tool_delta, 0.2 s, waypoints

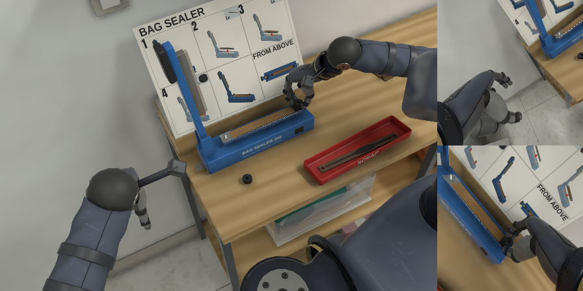R 131 720 775, 0 100 0, -69 0 72, 19, tips 15 31 124, 24 66 125, 7 66 125, -10 41 57, -22 41 51. L -236 627 411, 0 100 0, 41 0 -91, 70, tips 15 -5 124, 24 -89 125, 7 -89 125, -10 -40 66, -21 -39 60. Base. Camera 810, -9 74 66, 99 12 0

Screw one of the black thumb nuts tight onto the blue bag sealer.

R500501500500500552485t501508498i499495499m500496499r500500500l500500500 L500500500500500500501t500500500i500501500m500501500r500500500l500500499
